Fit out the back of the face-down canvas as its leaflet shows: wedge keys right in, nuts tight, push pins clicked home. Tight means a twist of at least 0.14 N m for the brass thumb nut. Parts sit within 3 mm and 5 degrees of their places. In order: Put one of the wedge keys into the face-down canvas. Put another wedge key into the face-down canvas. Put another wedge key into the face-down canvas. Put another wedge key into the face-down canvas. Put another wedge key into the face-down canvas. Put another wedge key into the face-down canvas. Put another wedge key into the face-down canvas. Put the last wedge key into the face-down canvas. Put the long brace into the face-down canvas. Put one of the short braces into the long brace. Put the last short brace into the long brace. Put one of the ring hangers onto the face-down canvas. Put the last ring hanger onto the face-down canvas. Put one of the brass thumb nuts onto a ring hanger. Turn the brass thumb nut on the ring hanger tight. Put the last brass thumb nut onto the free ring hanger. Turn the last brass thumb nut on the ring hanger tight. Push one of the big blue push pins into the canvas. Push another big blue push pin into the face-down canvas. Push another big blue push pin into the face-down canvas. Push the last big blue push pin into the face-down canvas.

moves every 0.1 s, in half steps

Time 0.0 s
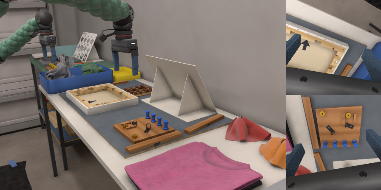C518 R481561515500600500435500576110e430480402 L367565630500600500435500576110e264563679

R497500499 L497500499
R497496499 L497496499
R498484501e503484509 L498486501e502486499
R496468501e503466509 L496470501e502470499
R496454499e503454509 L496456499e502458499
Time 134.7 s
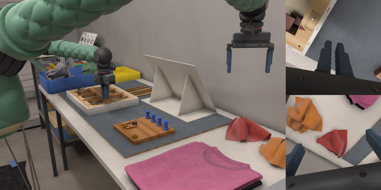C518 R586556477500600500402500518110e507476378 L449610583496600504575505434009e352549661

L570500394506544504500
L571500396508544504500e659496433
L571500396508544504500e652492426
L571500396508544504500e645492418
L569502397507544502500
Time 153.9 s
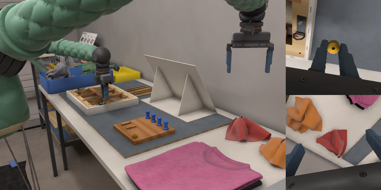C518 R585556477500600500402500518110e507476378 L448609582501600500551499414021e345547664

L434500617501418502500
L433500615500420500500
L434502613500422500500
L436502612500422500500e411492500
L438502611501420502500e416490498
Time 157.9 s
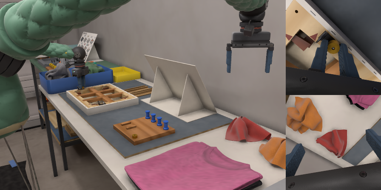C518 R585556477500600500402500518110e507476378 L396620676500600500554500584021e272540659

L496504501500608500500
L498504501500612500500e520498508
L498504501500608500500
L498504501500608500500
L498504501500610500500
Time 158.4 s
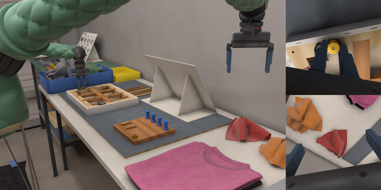C518 R585556477500600500402500518110e507476378 L396620676500600500600500499021e272539659

L498504501500608500500
L498504501500610500500e520498508
L498504501499608498500
L498504501500610500500
L498504501500612500500
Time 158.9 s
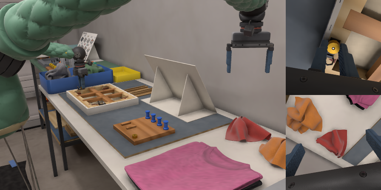C518 R585556477500600500402500518110e507476378 L396620676500600500554500416021e272538659

L498504501499612498500e517498507
L498504501499610498500
L498504501500608500500
L498504501500608500500
L498504501499608498500
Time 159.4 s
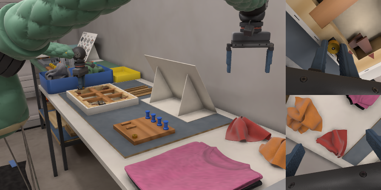C518 R585556477500600500402500518110e507476378 L396620676500600500466500406021e272537660

L498504501499608498500e517498507
L498504501500610500500
L498504501502610499500
L498504501501608497500
L498504501500610500500e520496508
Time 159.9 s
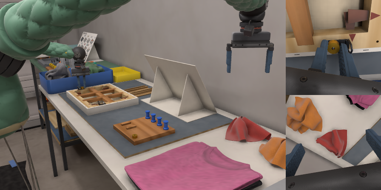C518 R585556477500600500402500518110e508476378 L396620676500600500401500487021e272537660

L496504501500610500500
L498504501500610500500
L498504501500610500500
L498504501499610498500
L498504501500610500500e520496508
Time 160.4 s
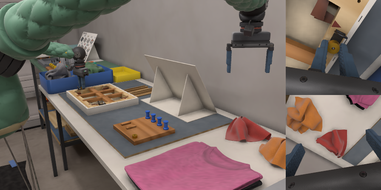C518 R585556477500600500402500518110e507476378 L396620676500600500437500577021e273536660

L496504501500588500515
L498504501500546500504
hold
hold
L496498499499480498500
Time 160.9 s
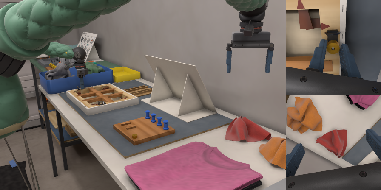C518 R585556477500600500402500518110e507476378 L396620676500600500472500596025e273535660

L497490499499438498500
L498488501500404500500
L499494503500390500500
L498500501500390500500e522504507
L498502501500390500500
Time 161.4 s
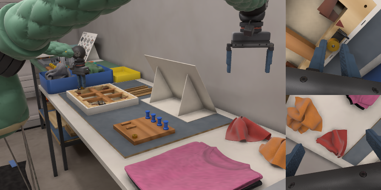C518 R585556477500600500402500519110e507476378 L396618676500600500412500547025e272535660

L498500501500388500500
L496502499500388500500
L496502499500388500500
L498502501500392500500e517500507
L498502501500392500500
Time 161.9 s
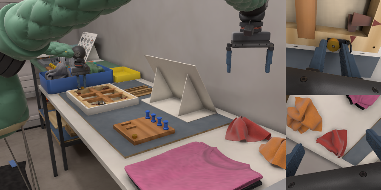C518 R585556477500600500402500518110e507476378 L396618676500600500414500449025e272536660

L498500501500390500500
L497504499499388498500
L498502501499390498500
L496500501500392500500e522504507
L496502499500388500500
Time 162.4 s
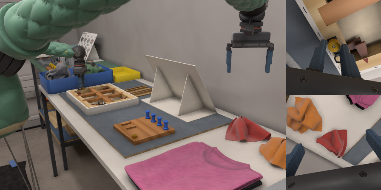C518 R585556477501600500402500518110e507476378 L396618676500600500497500400025e272537659

L497502499500388500500
L498502501500390500500
L498502501500392500500
L498500501500388500500e522504507
L497502499500388500500
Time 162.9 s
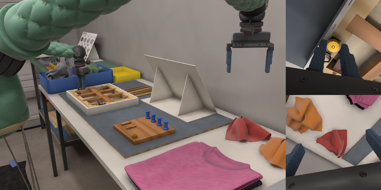C518 R585556477500600500402500518110e507476378 L396618676500600500584500445025e272538659

L498502501500390500500
L496502501500390500500
L496502501500392500500e519506506
L496502499500388500500
L498500501500392500500
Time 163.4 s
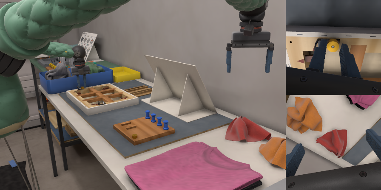C518 R585556477500600500402500518110e507476378 L396618676500600500594500533025e272538659

L497502499500392500500
L498502501500388500500e522506507
L497504499500392500500
L498506501500428500500
L496514499499468498500
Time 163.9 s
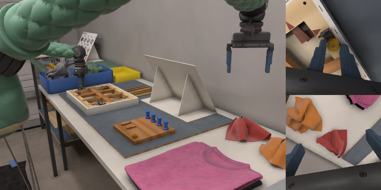C518 R585556477500600500402500518110e507476378 L396618676500600500523500597025e272539659

hold
L496508499500500500500
L498502501
hold
L498502501500500500488
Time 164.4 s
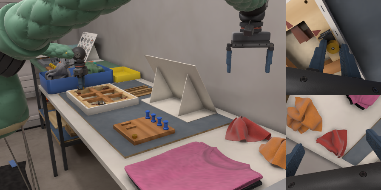C518 R585556477500600500402500518110e507476378 L396620676500600500520500598025e272540659

L497502499
L497500499
hold
L498500501500504500500
L498500501500536500500
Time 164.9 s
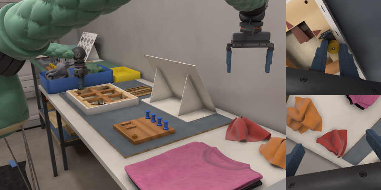C518 R585556477500600500402500518110e507476378 L396620676500600500523500597021e272540659

L498500501499580498500
L498500501499604498500e517498507
L496500501500610500500
L496500501500612500500
L498500501500612500500
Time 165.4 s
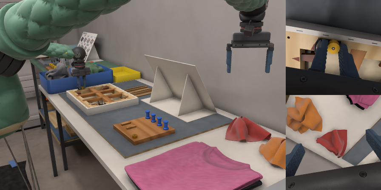C518 R585556477500600500402500519110e507476378 L396620676500600500593500538021e272539659

L498500501502610499500e520496508
L498500501502610499500
L498500501500608500500
L498500501499612498500
L498500501499610498500
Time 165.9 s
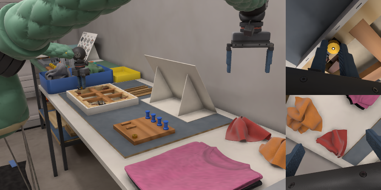C518 R585556477500600500402500518110e507476378 L396620676500600500581500441021e272538659

L498500501500612500500e520496508
L498500501502610499500
L498500501499610498500
L497500499499610498500
L497500499500608500500
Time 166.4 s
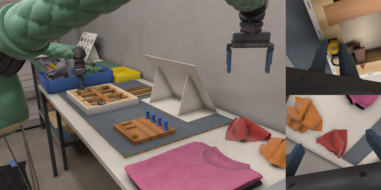C518 R585556477500600500402500518110e507476378 L396620676500600500493500400021e272537659

L497502499500610500500e520496508
L497502499500612500500
L497502499499612498500
L497502499499612498500
L497502499500612500500
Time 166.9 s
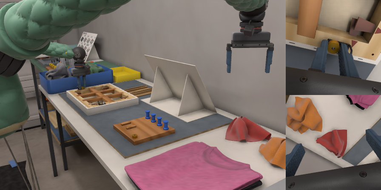C518 R585556477500600500402500519110e507476378 L396620676500600500411500454021e272537660

L497502499500610500500
L497502499500610500500e520496508
L497502499500612500500
L497502499500608500500
L497502499500610500500
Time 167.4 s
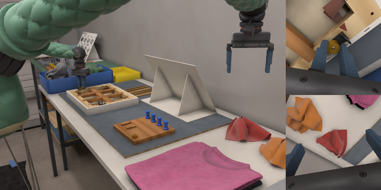C518 R585556477500600500402500518110e507476378 L396620676500600500414500551021e273536660

L497502499500610500500
L497502499500612500500e520496508
L497502499500596500515
L497502499500554500504
L497502499500520500500
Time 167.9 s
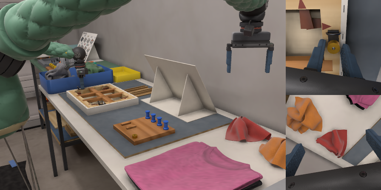C518 R585556477500600500402500518110e507476378 L396620676500600500472500596036e273535660

hold
L496502501
hold
L496500501500486500500
L498494501500446500500
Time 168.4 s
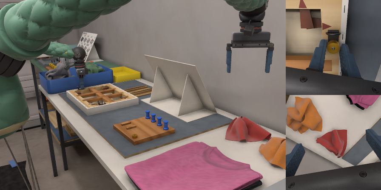C518 R585556477500600500402500518110e507476378 L396620676500600500464500593025e273535660

L498488501499408498500
L498492501499394498500
L498498501500390500500e517500507
L497502499498388501500
L498500501500390500500
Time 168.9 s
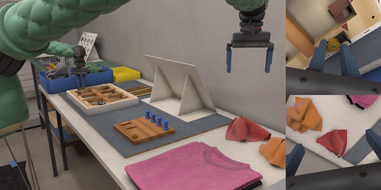C518 R585556477500600500402500518110e507476378 L396618676500600500402500522025e273535660

L496502501500390500500
L496502501500390500500
L496502499499390498500e519504506
L497502499499392498500
L498500501500390500500
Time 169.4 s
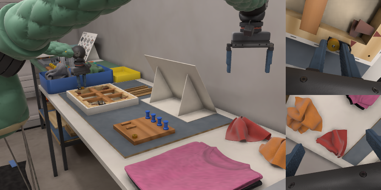C518 R585556477500600500402500518110e507476378 L396618676500600500430500429025e272536660

L498502501500390500500
L497502499500390500500e519506506
L497502499500390500500
L498502501500388500500
L496502501500388500500
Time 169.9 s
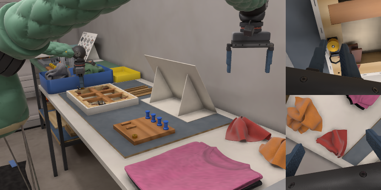C518 R585556477500600500402500518110e508476378 L396618676500600500523500403025e272537659

L496502501500392500500e517502507
L498502501499390498500
L498500501500390500500
L497502499500388500500
L497502499500390500500
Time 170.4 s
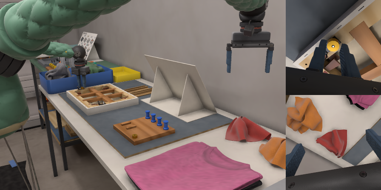C518 R585556477500600500402500518110e507476378 L396618676500600500595500468025e272538659

L498502501500390500500e522504507
L496502501500390500500
L498502501500388500500
L497502499500388500500
L497502499500388500500
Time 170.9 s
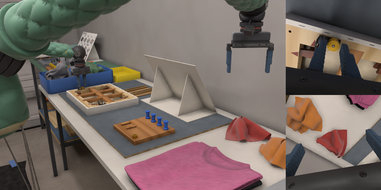C518 R585556477500600500402500518110e507476378 L396618676500600500577500564025e272539659

L496500501500390500500e519506506
L496502501500390500500
L496506501500418500500
L497514499500460500500
L497514499499490498500
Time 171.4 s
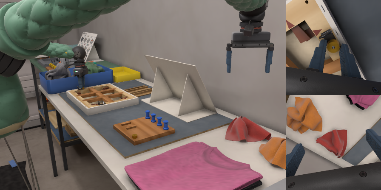C518 R585556477500600500402500518110e507476378 L396620676500600500520500598025e272540659

hold
hold
L498500501500500500488
hold
L498500501500508500500
L498500501500546500500
